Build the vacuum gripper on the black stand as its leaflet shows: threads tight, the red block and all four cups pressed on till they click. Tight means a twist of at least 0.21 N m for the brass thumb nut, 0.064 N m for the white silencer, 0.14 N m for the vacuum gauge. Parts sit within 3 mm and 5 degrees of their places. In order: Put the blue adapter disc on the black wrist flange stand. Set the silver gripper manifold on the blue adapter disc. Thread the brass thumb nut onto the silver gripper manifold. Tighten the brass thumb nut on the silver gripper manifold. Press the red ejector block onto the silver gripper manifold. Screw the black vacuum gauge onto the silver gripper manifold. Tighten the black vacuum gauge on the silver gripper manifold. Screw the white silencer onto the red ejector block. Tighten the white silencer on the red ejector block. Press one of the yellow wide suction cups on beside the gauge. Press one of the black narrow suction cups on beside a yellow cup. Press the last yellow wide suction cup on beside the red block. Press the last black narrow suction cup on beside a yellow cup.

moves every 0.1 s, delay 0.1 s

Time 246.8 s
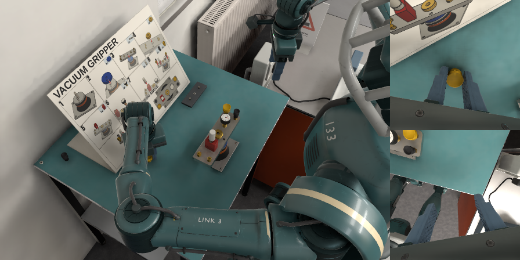C556 R558668416501600499502501600060e621623461 L471719375499600498595501530023e481648300

hold
L500500500500500500492
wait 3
L500498500
L500495500
L501490500
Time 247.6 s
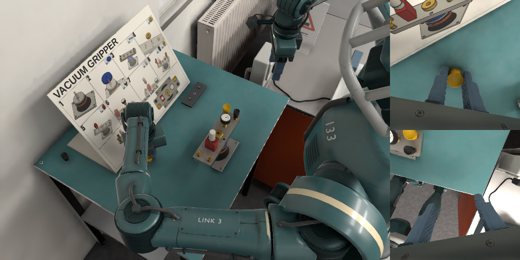C556 R558668416501600499502501600060e621623461 L471718375499600498595501530022e481648300

L502486500
L506479498
L510473496
L516466493500501500500
L521462491500502500500
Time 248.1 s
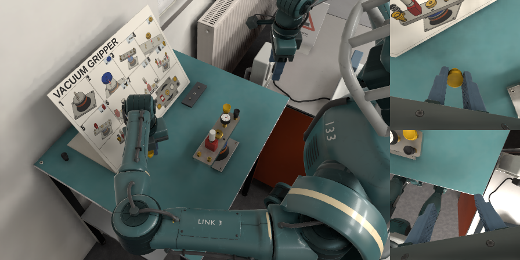C556 R558668416501600499502501600060e621623461 L474707374499600498595501530022e480642296

L524460490500502500500
L525463490499502499500e500482490
L530471489499503499500e500485491
L536481489499505499500e501488495
Re500499499 L542490491500506500500e501494498
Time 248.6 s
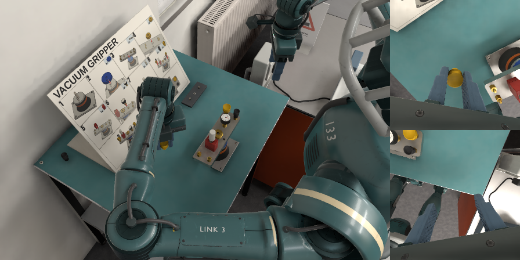C556 R558668416501600499502501600060e621623461 L491688368499600498597501523022e480634291

L546496492500507500500e500499502
L546499493500507499500e500497506
L542502493499506499500e500499509
L529504496499504500500
L519508499500503500500
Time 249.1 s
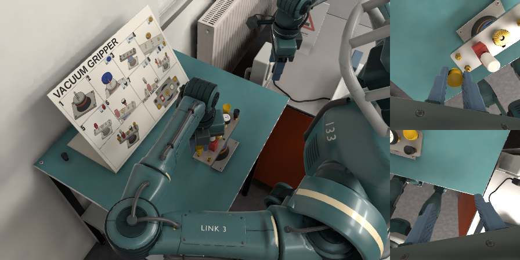C556 R558668416501600499502501600060e621622461 L513687364498600498599502513022e480633294

L509510500
L504510501
L501508501500500499500
L500505501
hold
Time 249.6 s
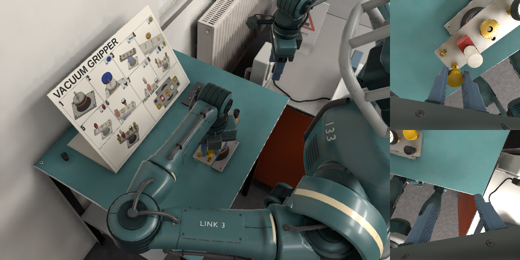C556 R558668416501600499502501600060e621622461 L515692364499600498599501511022e480636296

hold
hold
L500501500
L500502500
L500503500
L500503500
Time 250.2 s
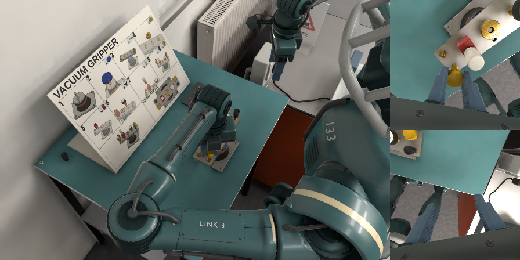C556 R558668416501600499502501600060e621622461 L515693364499600498599501511022e480636296

hold
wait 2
L500500499
hold
L500502499
L500503500
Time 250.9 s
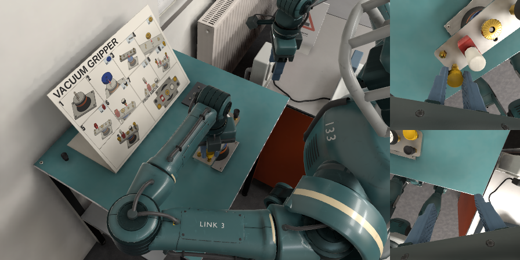C556 R558668416501600499502501600060e621622461 L515693364499600498599501511022e480637295

L500503500
L500502500
hold
hold
hold
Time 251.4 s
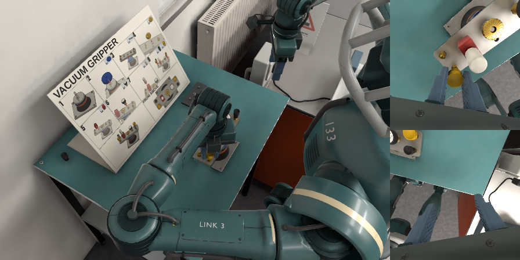C556 R558668416501600499502501600060e621622461 L515694364499600498599501511022e480637295

L500501500
L500503500
L500504500
L500504500
L500503500
L500504499
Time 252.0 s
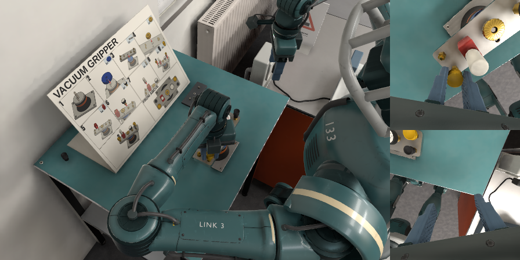C556 R558668415501600499502501600060e621622461 L515696364499600499599501511022e480638295

L500505499
L500506499
L500507499
hold
hold
L500506499
L500504499
L500502499
L500500500
L500499500
L500498499
hold
hold
L500498500500500500515
L500498500500500500509
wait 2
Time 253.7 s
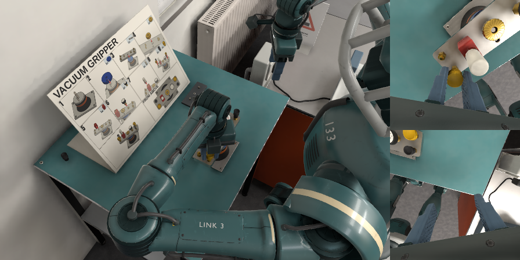C556 R558668416501600499502501600060e621622461 L515696364499600499599501511022e480638295

hold
hold
L500498500
L500495500
L500490500
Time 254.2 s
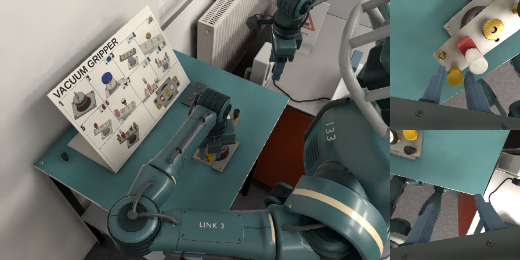C556 R558668416501600499502501600060e621622461 L515694364499600499599501511031e480637295

L499483499
L495480496500497500500
L489482492499492500500
L483485487499488500500e501490481
L477489482500484500500
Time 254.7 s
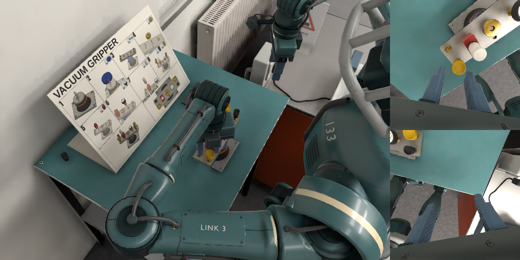C556 R558668416501600499502501600060e621622461 L512686362499600498598501519031e480633290

L475492482500482500500
L476495485500481500500
L477497489500481501500
L478498491500482501500
L479499492499482500500
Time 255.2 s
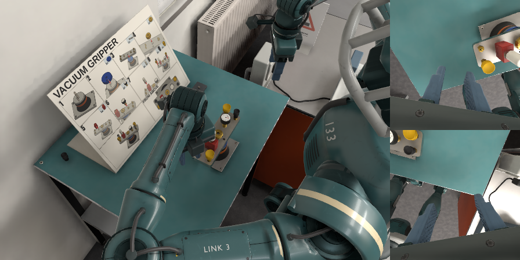C556 R558668416501600499502501600060e621622461 L499682354500600498586501551031e482632278

L479499492499481500500
L479500492500481500500
L479500492500481500500
L480500492500482500500e503497490
L479500492500482500500
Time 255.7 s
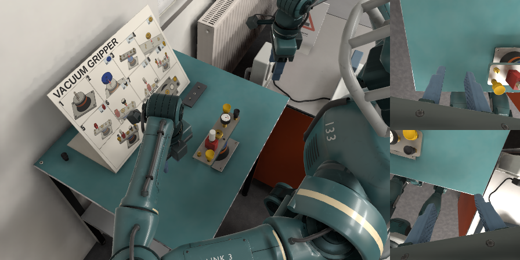C556 R558668415501600499502501600060e621622461 L487682349501600498563501577031e483632272

L479499492500481501500
L480500492500481501500
L479500492500481500500
L478500492500482500500
L478499492500482500500
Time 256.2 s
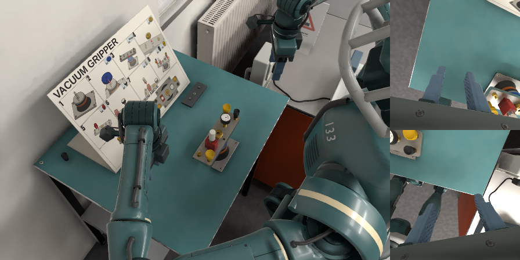C556 R558668416501600499502501600060e621622461 L475682344501600498532501595031e484633268

L479499492500482500500
L479499492500481500500
L479500491500481500500
L480500491500482500500
L482500491499483501500
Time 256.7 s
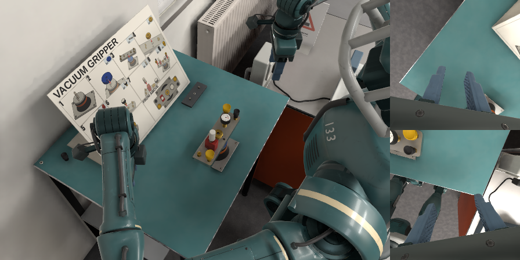C556 R558668416501600499502501600060e621622461 L463681339502600499498501600031e485633266

L485499493499486501500
L489499496500490500500e501496498
L494500498500494500500
hold
hold
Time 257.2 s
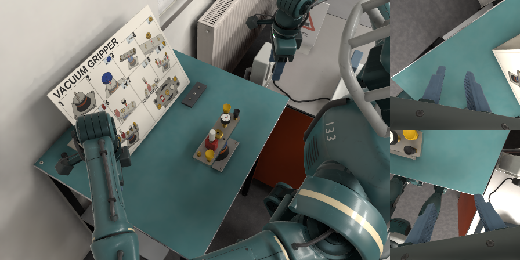C556 R558668416501600499502501600060e621622461 L457681336502600499478502598031e485632266

hold
R499500500 L500500499
R498500499 L501500497 B500500497
R498500498500499500500 L501500494500499500500 B501501494
R497500498500498500500 L502499491500498500500 B502501491
R495500497500497500500 L502500488500497500500 B502502489
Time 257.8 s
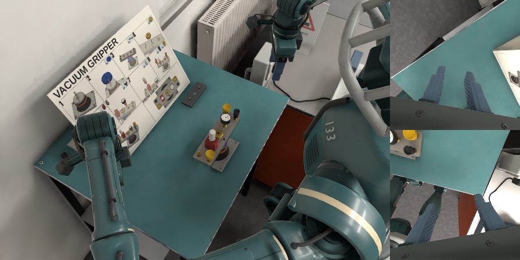C556 R558668416501600499502501600060e621622460 L457681336502600499478502598031e484633265

R495500496500497500500 L503500486500497500500 B502502486
R495500495500496500500 L504500484500497500500 B503503483
R494500495500496500500 L505500482500496500500 B504503481
R492500495500496500500 L504500481500496500500 B504503480
R492500494500496500500 L505500479500496500500 B504503479
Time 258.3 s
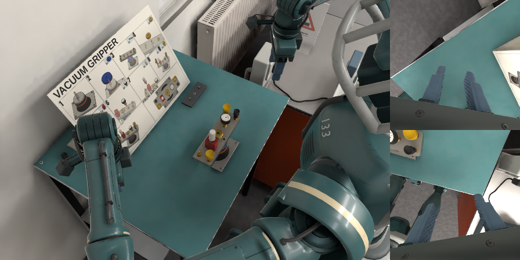C556 R558668416501600499502501600060e622622458 L457681336502600499478501598031e481634264

R492500493500495500500 L506499478500496500500 B504504478
R492500493500495500500 L505500477500495500500 B504504477
R492500493500496500500 L505500477500495499500 B504504477
R492500494500496500500 L506500478500496499500 B504504478
R492500494500495500500 L505500479500496500500 B504503479
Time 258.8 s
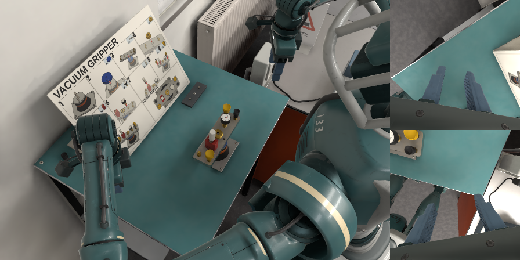C556 R558668415501600499501501600060e624621456 L458681335502600499478501598031e478636263

R493500494500496500500 L504501480500496500500 B504503479
R494500495500496500500 L505500481500496500500 B504503480
R494500496500497500500 L504500483500496500500 B504503483
R495500496500497500500e494495498 L503500486499497500500 B503502486
R496500496500497500500e494495498 L503500488499498500500 B502502488
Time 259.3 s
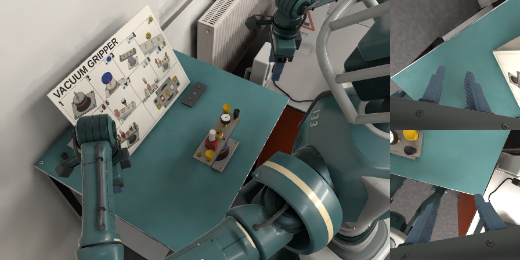C556 R558668415502600499501501600060e625620453 L457681336502600499478502598031e476637263

R497499497 L503499490500498500500 B502502490
R497500498500499500500 L501500493 B501501493
L500501497 B501501496
R500500500 L501500499
hold
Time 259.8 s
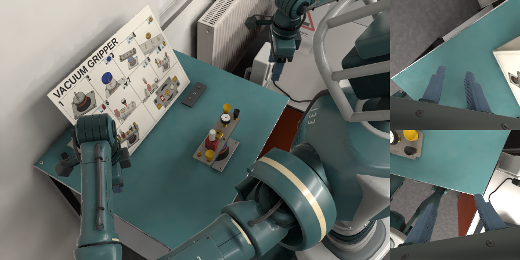C556 R557668415502600499502501600060e625619453 L457681336502600499478501598031e475637263

hold
L500500500500499500500
hold
hold
L499501501500499500500
L496502503501497500500
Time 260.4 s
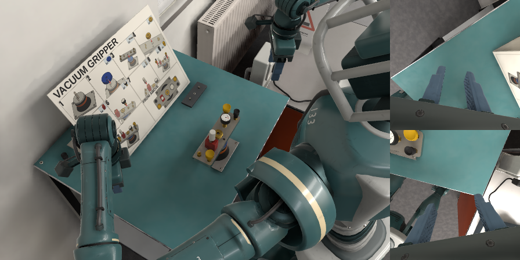C556 R558668415501600499502501600060e625619453 L457681336502600499477501597031e475637263

L492503505502494500500
L489504506503491500500
L485507508503488500500
L481509510504485499500
L479509512505484499500
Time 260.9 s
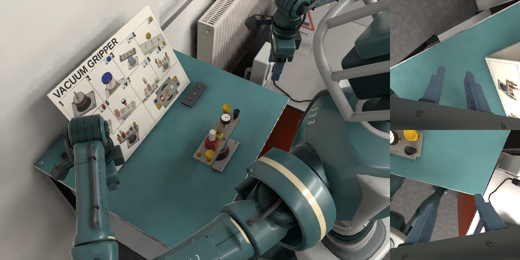C556 R558668415501600499502501600060e625619453 L451684339502600504462497592031e474638265

L479509512505483499500
L479510512505483499500
L479510512505483499500
L478510512505483498500
L477510513505483498500
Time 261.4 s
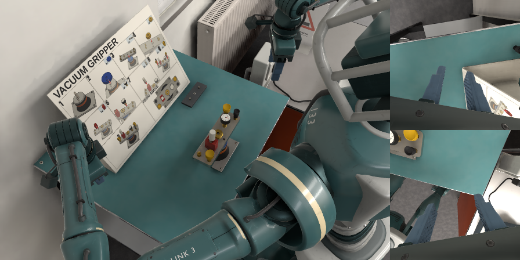C556 R558668415501600499502501600060e625619453 L440689345502599514434491575031e471638269

L478510514506483498500
L479509514506484497500
L479508513505484497500
L478509513505483497500
L478509513505483496500
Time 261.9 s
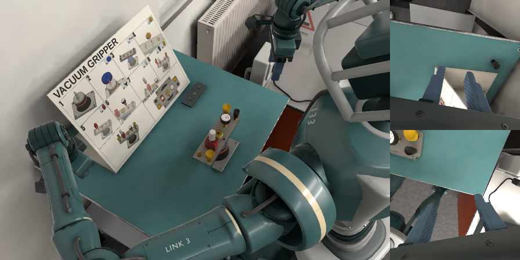C556 R558668415501600499502501600060e625619453 L427695352501597525412489547031e468639276

L478509513505483496500
L478508513505484496500e494500515
L478508513505484495500e495501517
L478507513505484495500e495501517
L479508512505485495500
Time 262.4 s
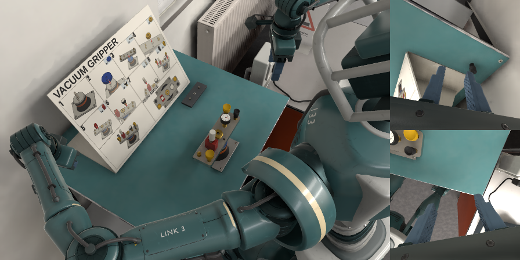C556 R558668415501600499502501600060e625619453 L415700359502594534402496517031e465640286

L482506510504488497500
L487506508503490497500
L491504505502493498500
L495502503501496499500
L498501502
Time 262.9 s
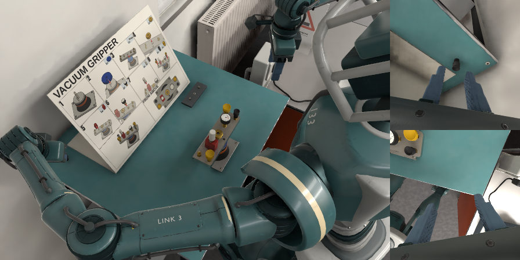C556 R558668415501600499502501600060e625619453 L409703363500592539400500501031e464642291

hold
L500500500
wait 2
L499502502
L499506505
L499511509
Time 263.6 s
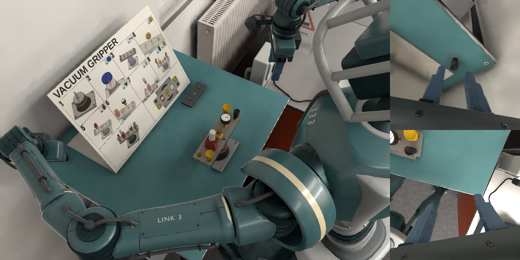C556 R558668415501600499502501600060e625619453 L409703364500592539400500500031e463642293

L499514512
L500515514
L499515513
L499514510
L499512508
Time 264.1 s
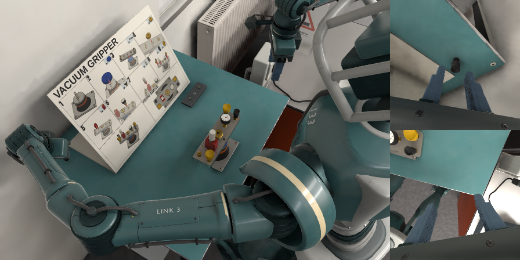C556 R558668415501600499502501600060e625619453 L408711370500592539400500500031e463646300

L499511505
L500511505
L500510504
L500509504
L499507503
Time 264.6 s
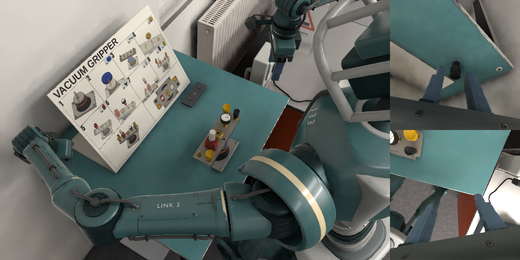C556 R558668415501600499502501600060e625619453 L408717373500592539400500500031e463649304

L499505502
hold
hold
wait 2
L501500501500500500492
hold
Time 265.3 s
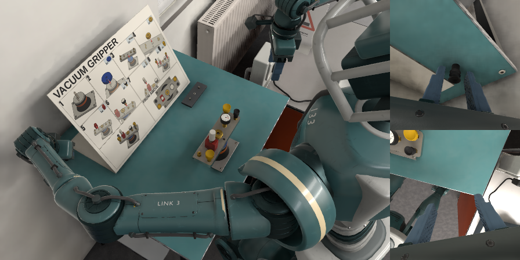C556 R558668415501600499502501600060e625619453 L408719374500592539400500500031e463649305

L500500500500500500492
L500500500500500500492
L500500500500500500492
hold
L500500500500500500493
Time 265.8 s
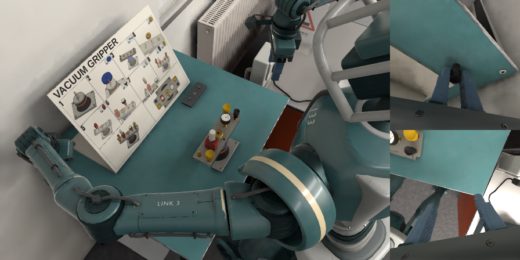C556 R558668415501600499502501600060e625619453 L408719374500592539400500500016e463649305

L500500500500500500493
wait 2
L500499500
L500497499
L499494499
L499491498
L500487495
L501484492
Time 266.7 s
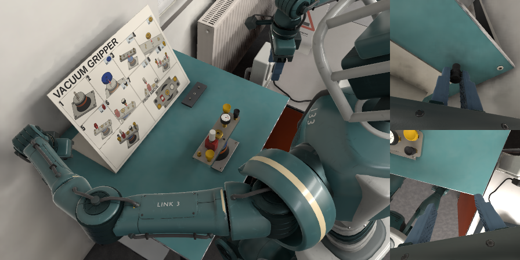C556 R558668415502600499502501600060e625619453 L408715373500592539400500500016e463648303

L502482488
L503481484e500488481
L504480482500501499500
L506480481500503499500
L513481481499507500500
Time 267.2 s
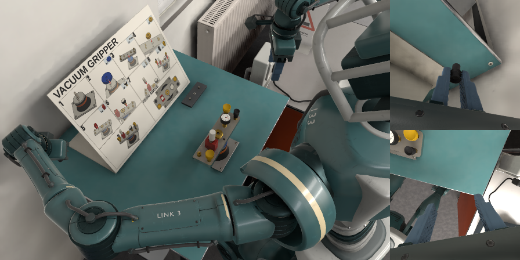C556 R558668415502600499502501600060e625619453 L410703363502592539400500503016e463643293

L520482480499510500500
L526483479499513500500
L530483478499516499500
L532483478500518499500
L532484479500518499500
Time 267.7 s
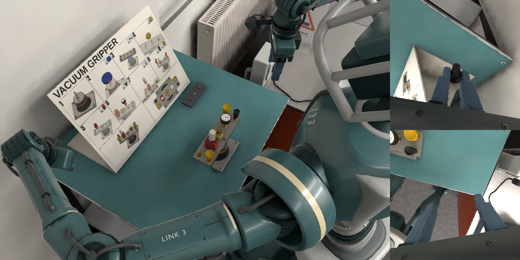C556 R558668415502600499502501600060e625619453 L425694352512593536405500530016e468640277

L532485481500518499500
L533486484500518499500
L533489489500517500500
L533491494500517500500
L534493498500518499500
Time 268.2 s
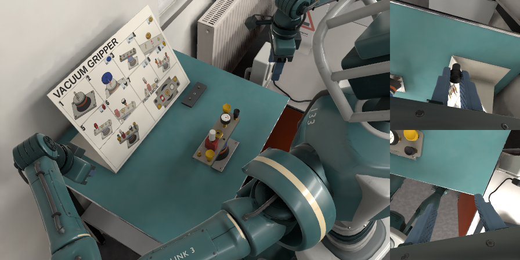C556 R558668415502600499502501600060e625619453 L443687346522593530419500559016e472639267

L534494500500517499500
L535494501500517500500
L535495501500517500500
L534495501500518499500
L533496502500518499500
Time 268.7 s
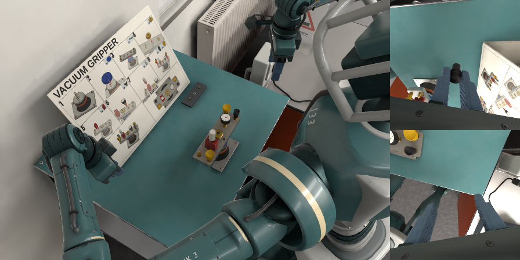C556 R558668415502600499502501600060e625619453 L461684347531593522443500582016e474639265

L531497504500517499500
L531499506500517500500
L530500508500517500500
Re500500500 L530500508499517500500e493496513
L529499508499517500500
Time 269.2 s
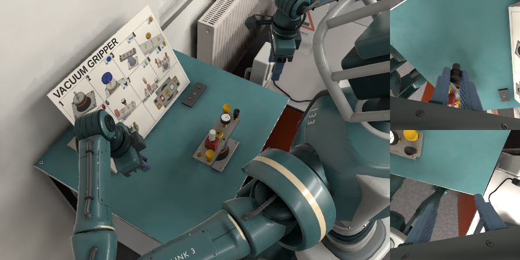C556 R558668415502600499502501600060e625619453 L478684351536593510472501596016e471638270

L528498508500517500500
L527499508500517499500
L526499509501517499500
L524500510501517499500
L523501511500517500500
